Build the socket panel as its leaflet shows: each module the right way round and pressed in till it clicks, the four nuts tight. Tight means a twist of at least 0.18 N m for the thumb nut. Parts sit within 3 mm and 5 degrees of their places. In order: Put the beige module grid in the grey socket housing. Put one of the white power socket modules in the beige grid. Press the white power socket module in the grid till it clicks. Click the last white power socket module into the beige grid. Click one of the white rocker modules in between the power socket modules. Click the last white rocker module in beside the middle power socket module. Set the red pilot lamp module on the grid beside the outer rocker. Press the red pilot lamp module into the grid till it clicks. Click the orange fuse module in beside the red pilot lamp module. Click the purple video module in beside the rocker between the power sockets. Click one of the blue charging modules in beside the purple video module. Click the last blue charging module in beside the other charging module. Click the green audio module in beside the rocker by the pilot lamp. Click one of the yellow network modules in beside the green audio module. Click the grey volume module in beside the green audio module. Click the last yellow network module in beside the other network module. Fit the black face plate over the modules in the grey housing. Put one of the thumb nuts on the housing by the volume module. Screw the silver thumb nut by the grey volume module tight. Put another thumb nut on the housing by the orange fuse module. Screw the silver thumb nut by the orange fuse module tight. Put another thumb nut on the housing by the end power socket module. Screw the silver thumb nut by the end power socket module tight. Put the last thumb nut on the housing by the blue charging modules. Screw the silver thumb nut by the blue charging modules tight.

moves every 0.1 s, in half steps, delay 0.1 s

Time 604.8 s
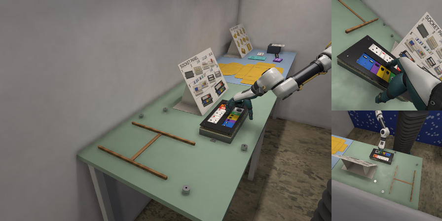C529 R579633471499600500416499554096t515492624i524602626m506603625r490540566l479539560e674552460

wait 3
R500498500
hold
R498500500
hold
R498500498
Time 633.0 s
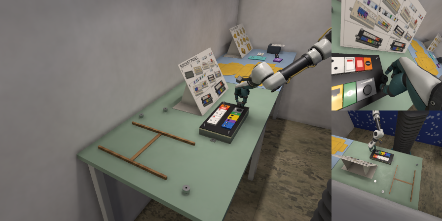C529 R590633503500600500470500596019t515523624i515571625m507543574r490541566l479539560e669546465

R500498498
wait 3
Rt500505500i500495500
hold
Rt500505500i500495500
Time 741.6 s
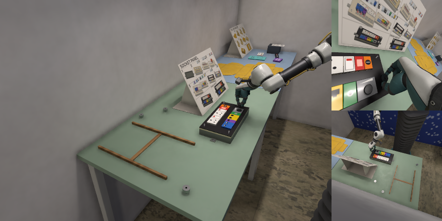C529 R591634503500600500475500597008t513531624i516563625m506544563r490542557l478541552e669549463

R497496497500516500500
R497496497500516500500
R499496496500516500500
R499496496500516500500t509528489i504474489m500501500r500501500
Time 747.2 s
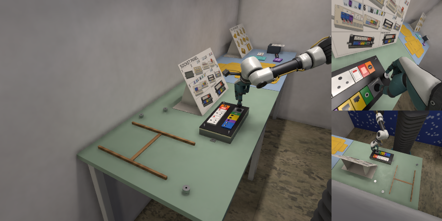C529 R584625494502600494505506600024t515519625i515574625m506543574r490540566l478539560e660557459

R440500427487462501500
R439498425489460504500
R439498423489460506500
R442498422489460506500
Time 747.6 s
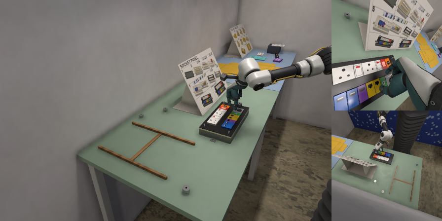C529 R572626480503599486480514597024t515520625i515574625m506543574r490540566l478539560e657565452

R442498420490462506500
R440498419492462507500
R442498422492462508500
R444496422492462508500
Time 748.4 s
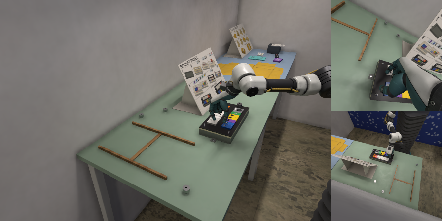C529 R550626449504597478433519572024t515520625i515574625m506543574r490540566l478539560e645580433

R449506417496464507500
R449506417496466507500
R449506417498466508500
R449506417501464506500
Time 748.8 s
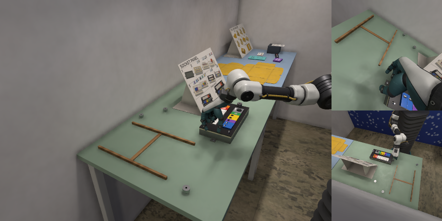C529 R539627434505597476417517553024t515520625i515574625m506543574r490540566l478539560e637584421

R451506415503464507500
R451506415503464507500
R452508413505464507500
R452506413507464508500
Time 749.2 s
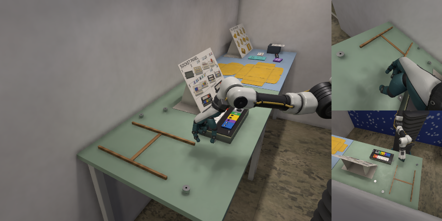C529 R529629418507597479406513532024t515520625i515574625m506543574r490540566l478539560e628586408

R454506412506464510500
R458504411508462510500
R460502411510462508500
R461500418510464508500
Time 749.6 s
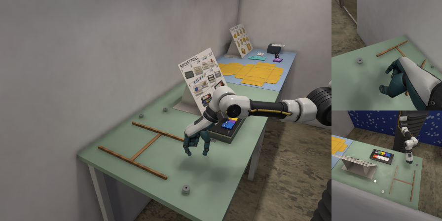C529 R520631401506599485401508508024t515520625i515574625m506543574r490540566l478539560e620584396

R463500424510466508500
R468500431510468508500
R473498437510472508500
R477498446508476508500
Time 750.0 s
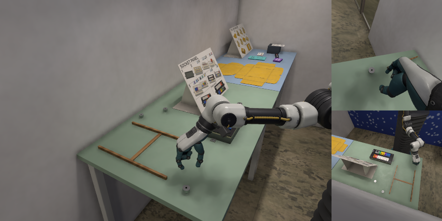C529 R512632387504600493401503484024t515520625i515574625m506543574r490540566l478539560e613580387

R479502454507480508500
R487510468505484505500
R492518480503490503500
R498520489
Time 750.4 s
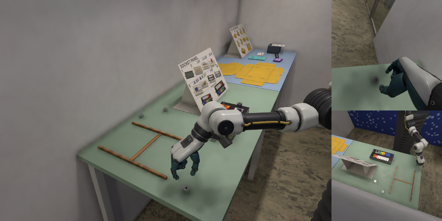C529 R508633378500600499405500470024t515520625i515574625m506543574r490540566l478539560e609577382

R499516494
R500508498
R502502498
hold
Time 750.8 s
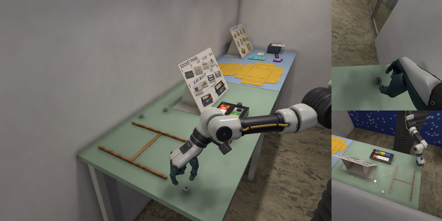C529 R507637377500600499405500468024t515520625i515574625m506543574r490540566l478539560e607576381

hold
hold
R505506495
R510518494
R512524492500498500500
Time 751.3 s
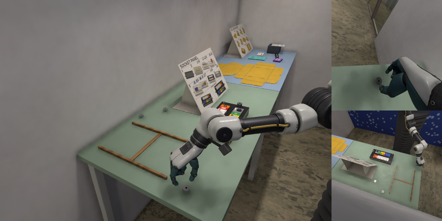C529 R507638377500600499405499468024t515520625i515574625m506543574r490540566l478539560e608576381

R512522492
R507518495
R505518497
R500512500
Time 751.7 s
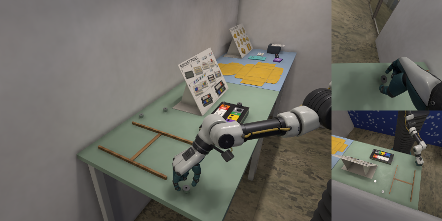C529 R509643376500600499405500468024t515520625i515574625m506543574r490540566l478539560e608577381

R500508500
hold
R502500498
hold
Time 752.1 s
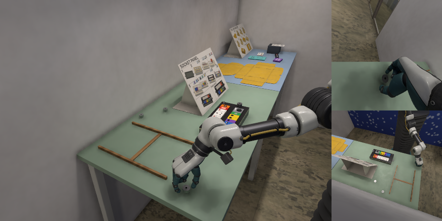C529 R509645376500600499405499468024t515520625i515574625m506543574r490540566l478539560e607576381

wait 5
Rt500506500i500496501
hold
Rt500506500i500496500
Rt500505500i500493500
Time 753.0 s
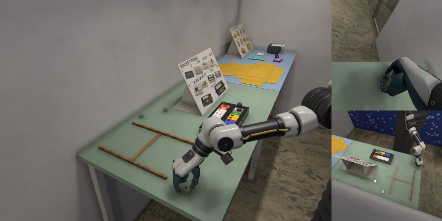C529 R509645376500600499405500468018t515524625i515571626m506543574r490540566l478539560e607576381

Rt500505500i500493500
Rt500505500i500494500
Rt500501499i500497499
R502498498t501511496i502487496m500500498r500500499l501500499
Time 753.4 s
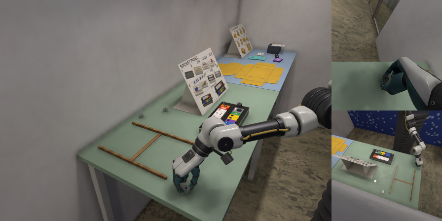C529 R509645376500600499405500468011t515528625i515566626m506543574r490540566l478539560e607576381

Rt502522492i504477491m500500497r500500497l501500497
Rt503530489i505471488m500500497
Rm500500497r500500497l501500497
Rm500500497r500500497l501500497
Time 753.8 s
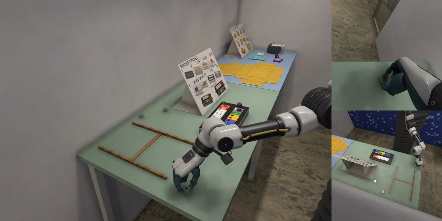C529 R509646376500600499405500468008t515530624i516563625m506544571r490540563l479539557e607576381

Rt502521493i503480493m500500497
Rt501513496i501489496m500500497r500500497l500500498
Rm500500497r500501497l500500498
R502496498m500500497
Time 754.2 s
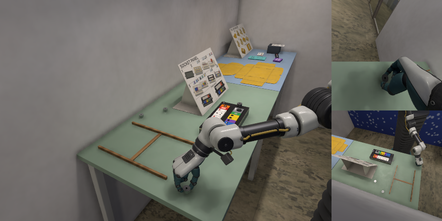C529 R509646376500600499405500468009t515530624i515564625m507544568r490540560l479539554e607576381

Rt501512497m500500497r500501498l500501498
R502494498
R502480498m500501498r500501498
R502464498
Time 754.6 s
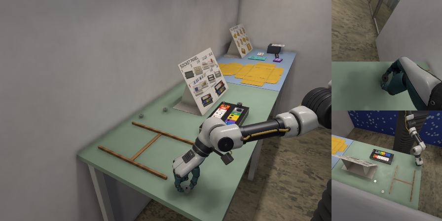C529 R509645376500600499405500468009t515529624i515564625m507544564r490541557l479540552e608576381

R500446498m500501498r500501499l500501499
R502438502
R508444528498508500500
R516458559496518499500
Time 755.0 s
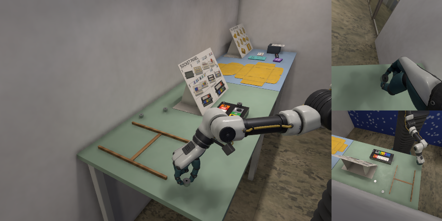C529 R509636377499600499405499468010t515529624i515564625m507545562r490542556l478541551e610577381

R523474583494526499500t501515495i502486496r499501499l500501500
R525482590492528500500t502513496i502488497
R528486594492528500500
R531488593494526501500
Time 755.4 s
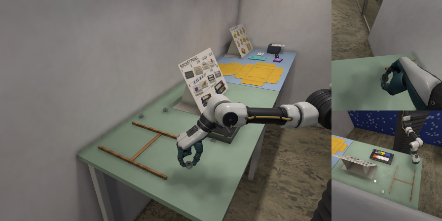C529 R513631392499600495401498484010t515530624i515565625m507545562r490543556l478542551e615582389

R533490591496526499500
R536492588496526499500
R538492588498524502500
R540488589498522502500
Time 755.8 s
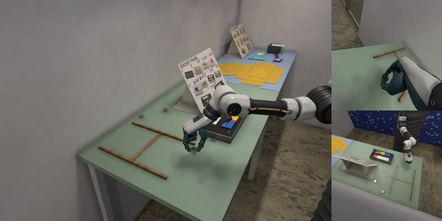C529 R519630410498600491400498502010t516530624i515565625m507545562r490543556l478542551e622585401

R540488589500522500500
R538488588500522500500
R536490586500522500500
R536490586502522500500t500511497i502486496
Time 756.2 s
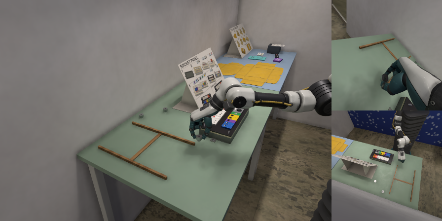C529 R527629428496600491401498517010t516530624i515565625m507545562r490543556l478542551e630585414

R537488584502520498500
R539486584502520498500
R538486586502520498500
R541490585505520497500
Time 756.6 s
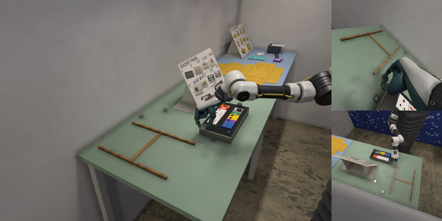C529 R534627445495600493405498530010t515530624i515564625m507545562r490543556l478542551e638582426

R543492585505520497500
R543490583505520497500
R545490586503520497500
R545494582503520497500
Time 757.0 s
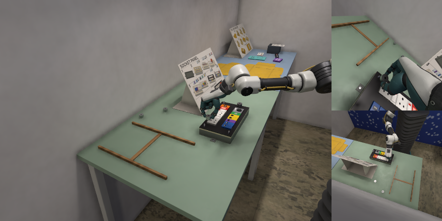C529 R542625462497600496410499543010t515530624i515564625m507545562r490543556l478542551e645577438

R545496584503520497500
R545498582503520497500
R547498584503522497500
R549500585503522497500
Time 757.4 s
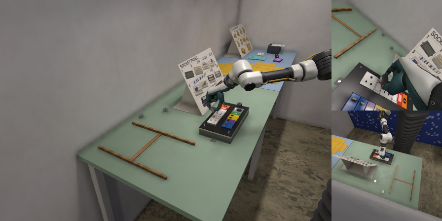C529 R551625478498600497416500555010t515530624i515564625m507545562r490543556l478542551e651568449

R549498585503524497500
R549498585503524497500
R546496578502524498500
R545498573502522498500
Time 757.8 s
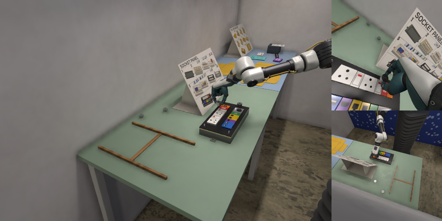C529 R561626495500600499426501567010t515530624i515564625m507545562r490543556l478542551e655560457

R544498569502522498500
R540498562502520500500
R533496552502518502500
R529496543502514500500
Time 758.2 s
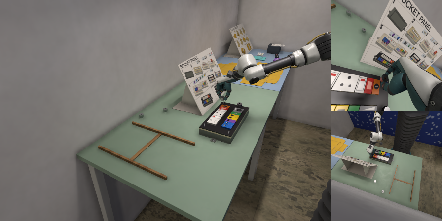C529 R569626509500600500437500577010t515530624i515564625m507545562r490543556l478542551e657553462

R524502532502512500500
R518512520502508500500
R508518508
R502514500500502500500
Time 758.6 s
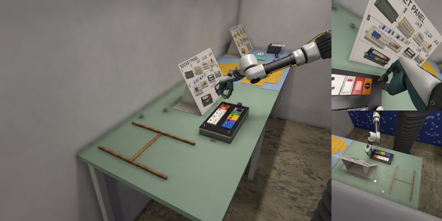C529 R573628515499600500442499582010t515530624i515564625m507545562r490543556l478542551e658552463

R501508496
hold
hold
hold
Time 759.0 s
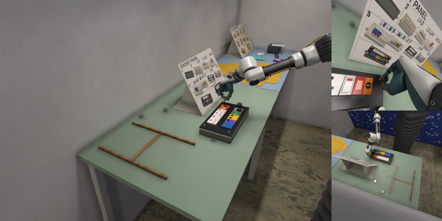C529 R573630515500600500443500582010t515530624i515564625m507545562r490543556l478542551e657555461

hold
hold
R498494498
hold
R498494498
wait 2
R500496498
R498500498
R498502498
R499502496
